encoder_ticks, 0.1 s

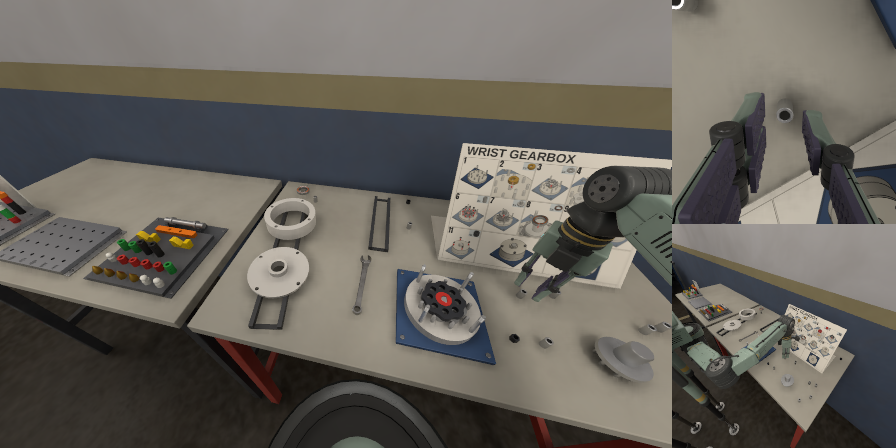R joints 93 103 -82 97 104 -96 -136, 602 -346 54, 0 0 -100, 61 79 0, 27. Torso joints 610. Base. Head 12 42. Camera 238 17 487, 73 15 -67, 21 -98 0
3102,3218,1114,3156,3229,952,500,27,610,0,0,2048,2185,2527

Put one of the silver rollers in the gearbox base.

3098,3204,1104,3161,3214,962,504,27,610,0,0,2048,2186,2527
